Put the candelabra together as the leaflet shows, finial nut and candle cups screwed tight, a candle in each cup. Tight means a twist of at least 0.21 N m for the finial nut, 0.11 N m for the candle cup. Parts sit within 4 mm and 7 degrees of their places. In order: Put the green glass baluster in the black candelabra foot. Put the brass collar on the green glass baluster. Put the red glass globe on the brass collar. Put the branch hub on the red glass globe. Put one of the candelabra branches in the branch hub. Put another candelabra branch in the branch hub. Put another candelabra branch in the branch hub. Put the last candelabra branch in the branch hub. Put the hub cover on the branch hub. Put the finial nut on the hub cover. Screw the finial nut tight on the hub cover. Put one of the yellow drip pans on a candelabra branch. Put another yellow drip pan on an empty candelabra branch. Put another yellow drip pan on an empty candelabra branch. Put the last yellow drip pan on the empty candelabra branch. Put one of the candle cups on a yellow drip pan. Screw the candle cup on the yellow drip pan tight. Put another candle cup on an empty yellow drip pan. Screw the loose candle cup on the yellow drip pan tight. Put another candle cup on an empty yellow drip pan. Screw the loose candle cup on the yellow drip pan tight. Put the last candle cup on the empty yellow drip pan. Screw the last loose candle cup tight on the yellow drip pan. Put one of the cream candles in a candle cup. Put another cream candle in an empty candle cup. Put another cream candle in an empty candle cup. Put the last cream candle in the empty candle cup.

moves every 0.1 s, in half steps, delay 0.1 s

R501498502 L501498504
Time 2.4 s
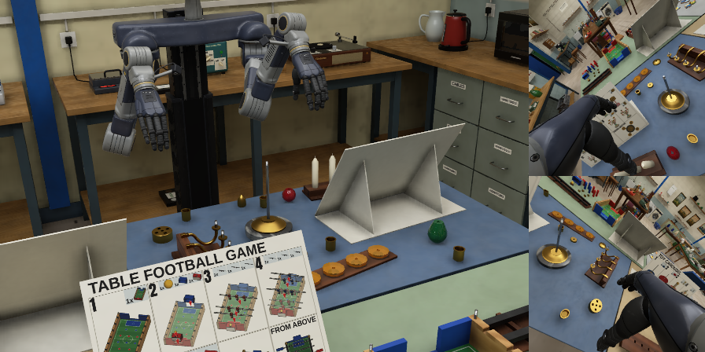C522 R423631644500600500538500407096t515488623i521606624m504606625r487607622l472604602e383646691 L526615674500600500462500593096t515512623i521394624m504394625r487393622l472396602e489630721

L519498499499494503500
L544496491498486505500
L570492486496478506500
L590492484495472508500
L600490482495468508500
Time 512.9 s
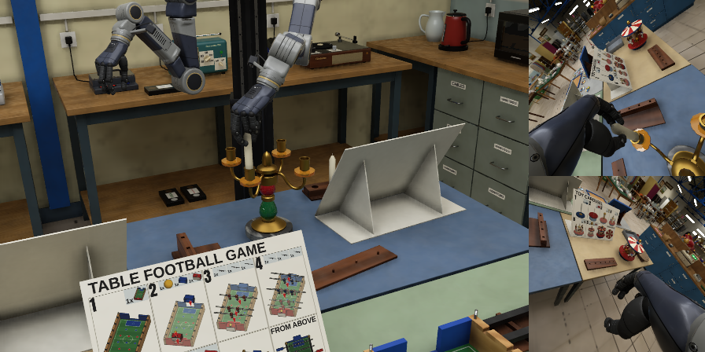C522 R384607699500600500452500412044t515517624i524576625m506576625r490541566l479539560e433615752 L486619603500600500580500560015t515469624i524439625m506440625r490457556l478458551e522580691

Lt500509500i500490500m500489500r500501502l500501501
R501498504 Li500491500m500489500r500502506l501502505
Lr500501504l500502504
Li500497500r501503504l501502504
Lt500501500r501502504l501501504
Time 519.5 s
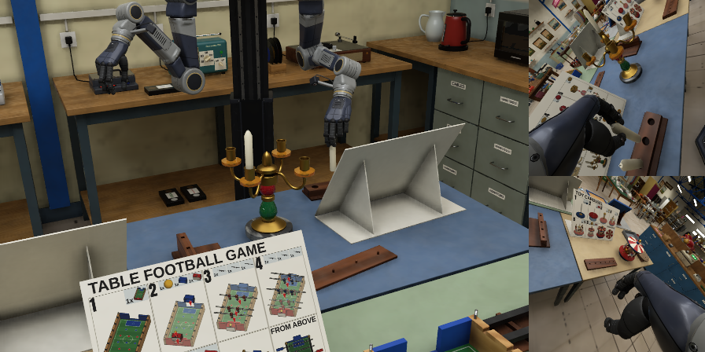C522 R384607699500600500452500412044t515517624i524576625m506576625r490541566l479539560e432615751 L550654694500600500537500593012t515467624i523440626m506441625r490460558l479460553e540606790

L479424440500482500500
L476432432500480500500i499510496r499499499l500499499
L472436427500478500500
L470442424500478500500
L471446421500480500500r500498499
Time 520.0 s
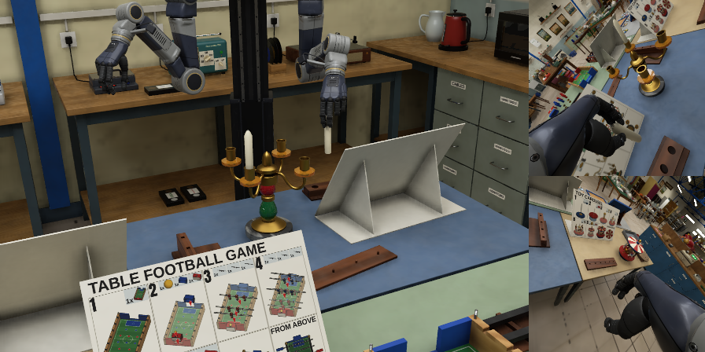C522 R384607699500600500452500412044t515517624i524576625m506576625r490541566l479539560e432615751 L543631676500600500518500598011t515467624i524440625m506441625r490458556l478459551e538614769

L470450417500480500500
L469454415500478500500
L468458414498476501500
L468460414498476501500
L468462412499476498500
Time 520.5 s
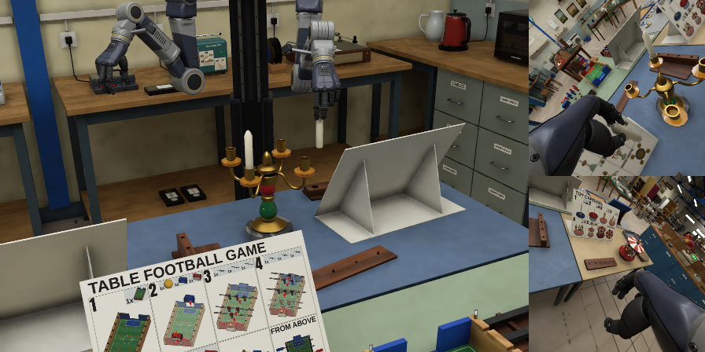C522 R384607699500600500452500412044t515517624i524576625m506576625r490541566l479539560e432615752 L535618652500600500497500600011t515467624i524440625m506441625r490457556l478458551e531614739

L468468414499476498500
L470474417498478501500
L473480425498478501500
L477486436497480499500
L480494448497482499500
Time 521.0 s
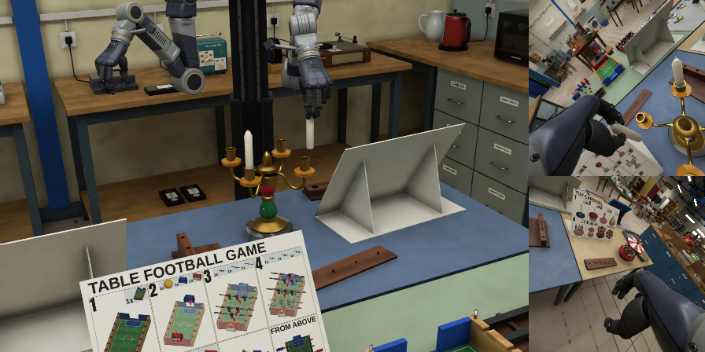C522 R384607699500600500452500412044t515517624i524576625m506576625r490541566l479539560e433615752 L527610628500600501474499597011t515467624i524440625m506441625r490457556l478458551e523604716

L485502463498484501500
L491504476498488501500
L496504489
hold
L503498503
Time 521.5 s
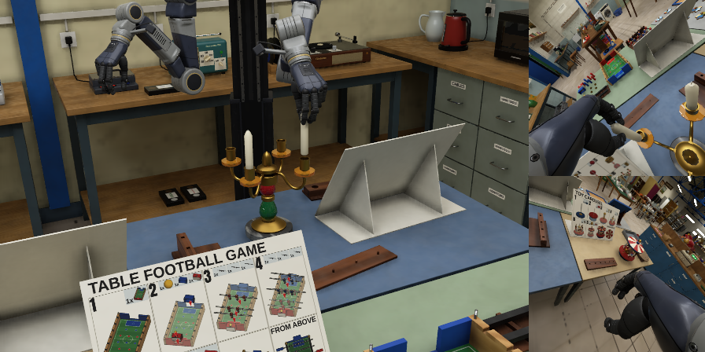C522 R384607699500600500452500412044t515517624i524576625m506576625r490541566l479539560e433615752 L523611618500600500463500593011t515467624i524440625m506441625r490457556l478458551e519599710

hold
hold
hold
L500500500
L499504498
L500506496
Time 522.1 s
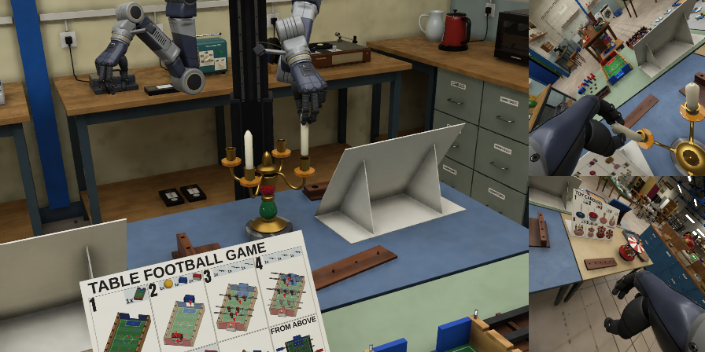C522 R384607699500600500452500412044t515517624i524576625m506576625r490541566l479539560e433615752 L523611618500600500463500593011t515467624i524440625m506441625r490457556l478458551e520599710

L500508496500498500500
L501508497
L500508500
L501510502
L501510504
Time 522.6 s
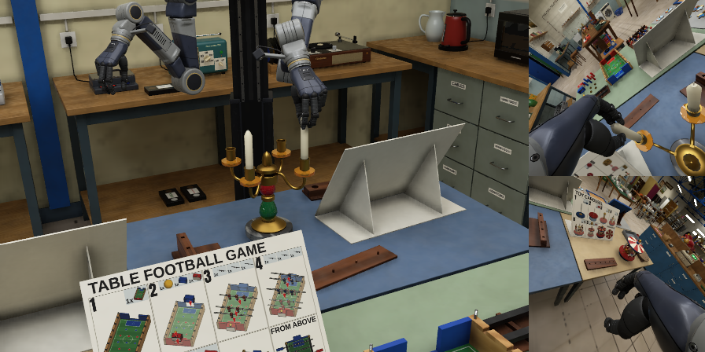C522 R384607699500600500452500412044t515517624i524576625m506576625r490541566l479539560e433615752 L522613616500600500462500592011t515467624i524440625m506441625r490457556l478458551e520599710

L501510504
L501510504
L501512502
L503510501
L503510501
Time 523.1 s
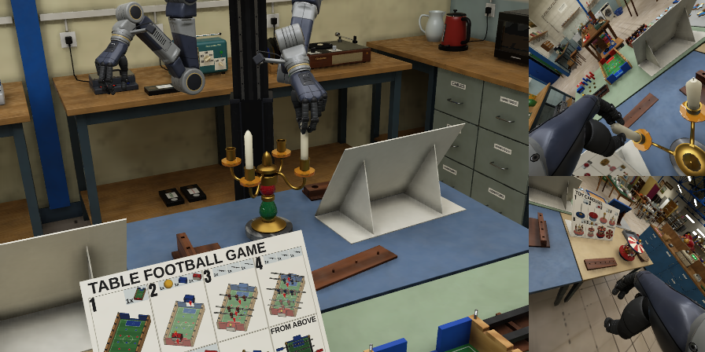C522 R384607699500600500452500412044t515517624i524576625m506576625r490541566l479539560e433615752 L522617617500600500462500592011t515467624i524440625m506441625r490457556l478458551e520600711

L501510504
L501508504
hold
hold
hold
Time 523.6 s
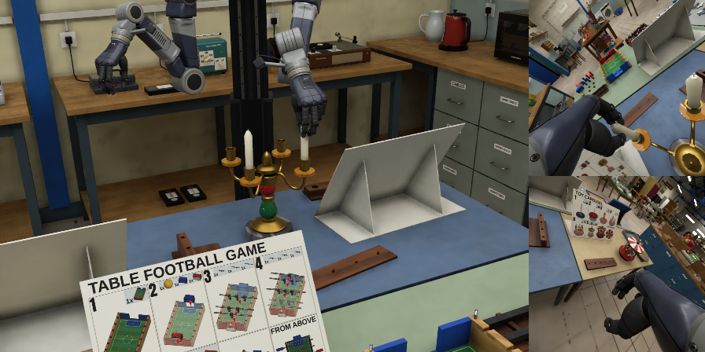C522 R384607699500600500452500412044t515517624i524576625m506576625r490541566l479539560e433615752 L523619617500600500462500592011t515467624i524440625m506441625r490457556l478458551e520601712

Lt501486496i498508498m500506498
Lt500495499i499503499m500502499
Lt500501500i500499500m500499500
Lt500502500i500498500m500498500
Lt500503500i500497500m500497500
Lt500503500i500496500m500496500
Lt500510500i500489500m500489500r500501502l500501501
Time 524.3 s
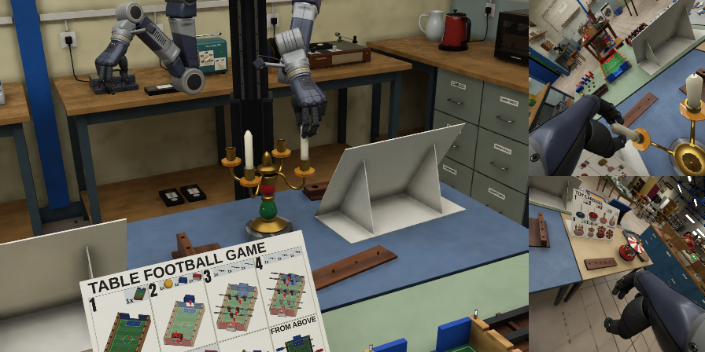C522 R384607699500600500452500412044t515517624i524576625m506576625r490541566l479539560e433615752 L523619617500600500462500592017t515470624i524438625m506438625r490457556l478458551e520601712

Lt500508500r500502506l501502505
Lt500506500r500502504l500501504
Lr500502506l500501503
L501496502m501499500r500501505l501502503
L501478502
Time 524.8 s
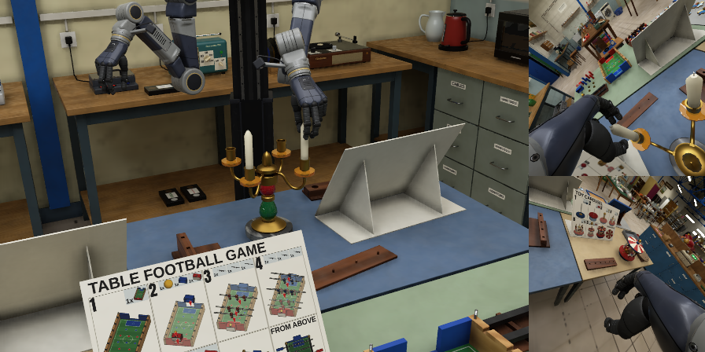C522 R384607699500600500452500412044t515517624i524576625m506576625r490541566l479539560e432615752 L523619617500600500462500592036t514479624i524427625m506427625r490459561l478460555e520601712

L504456505500502500500r500500502l501501502
L515446526500506500500r500500501l500500501
L527448554500512500500r500500501e501510513
L539464577500516500500l500499501
L546482591500518500500
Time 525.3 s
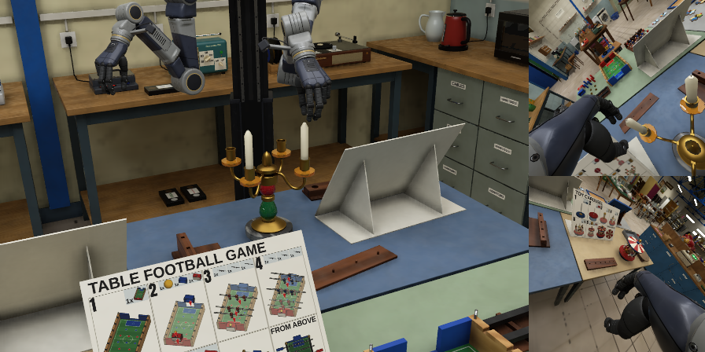C522 R384607699500600500452500412044t515517624i524576625m506576625r490541566l479539560e432615752 L526607624500600499468501595037t514479624i524427625m507427625r490460566l479462558e520601712

L550494596502516499500l500499501
L548502595503516501500
L545510594503516501500
L547516593502514499500
L548522595500514500500
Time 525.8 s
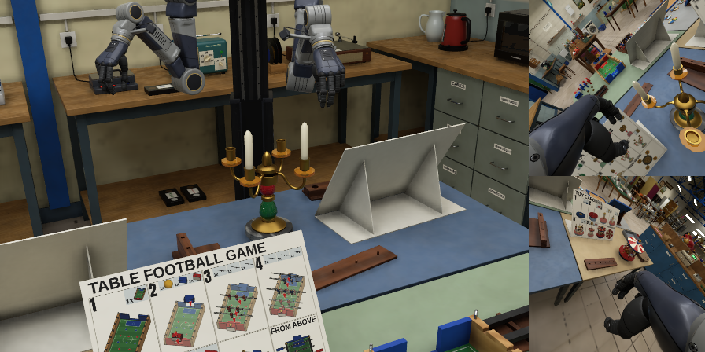C522 R384607699500600500452500412044t515517624i524576625m506576625r490541566l479539560e432615751 L539607649500600499483501599037t514479624i524427625m507427625r490460566l478461559e527610727

L548528595501514502500
L546534591503514501500
L545540588502514499500
L543548582500514500500
L539554579500514500500
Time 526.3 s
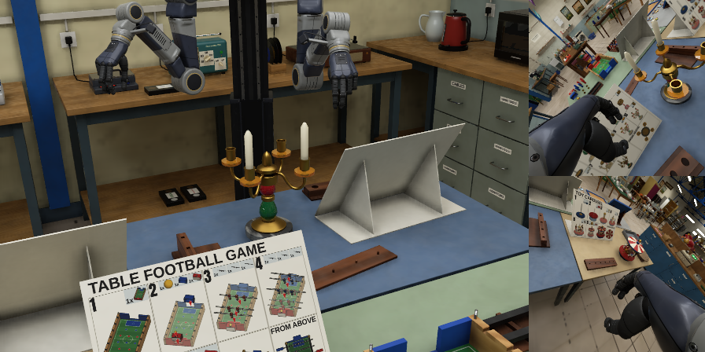C522 R384607699500600500452500412044t515517624i524576625m506576625r490541566l479539560e432615751 L551617674500600499496501600037t514479624i524427625m507427625r490460566l478461559e535615752

L538562575500512500500
L536568570500510500500
L531576563502510499500
L526582556502510499500
L522584545500508500500
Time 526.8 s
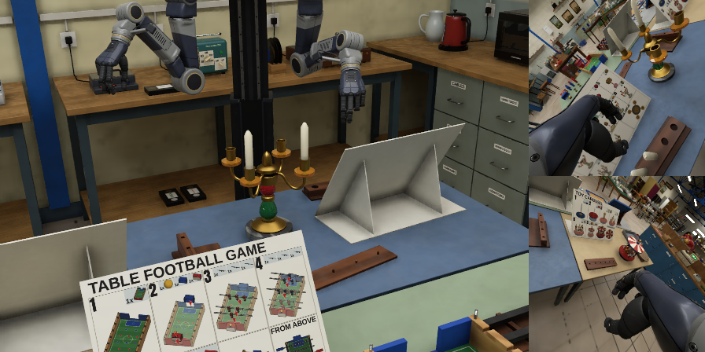C522 R384607699500600500452500412044t515517624i524576625m506576625r490541566l479539560e432615751 L560636693500600500507500600037t514479624i524427625m507427625r490460566l478461559e536610782

L518582534500506500500
L511574523500506500500
L506562515
L504548509500502500500
L503536507500502500500
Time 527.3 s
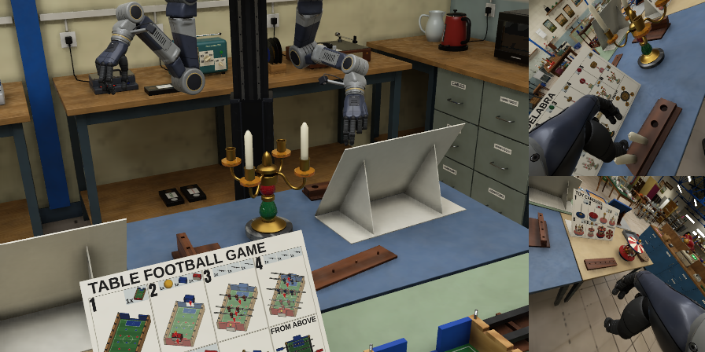C522 R384607699500600500452500412044t515517624i524576625m506576625r490541566l479539560e432615751 L564656699500600500512500599037t514479624i524427625m507427625r490460566l478461559e535604793

L502520506
hold
L500500500
hold
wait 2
L501520502
